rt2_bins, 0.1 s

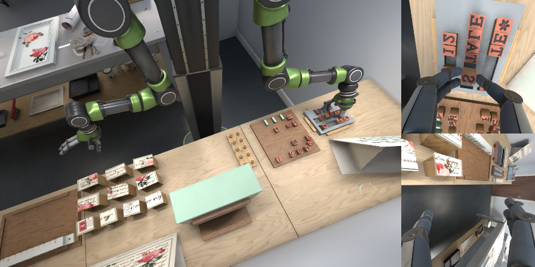R 217 -594 1083, 26 -72 -65, 22 -61 76, 126, tips 0 -75 146, 12 74 147, -12 74 147. L 170 667 926, -6 -2 -100, 97 23 -6, 23, tips 0 21 145, 12 -19 147, -12 -20 147. Base. Camera 611 -22 1799, -46 -2 -89, 15 98 -10

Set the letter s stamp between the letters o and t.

0 128 128 128 128 128 128 0 128 128 128 128 128 128 128 128 128 128 128 127 128 128 128 237 128 128 128 128 128 128 128 128 128 128 128 128
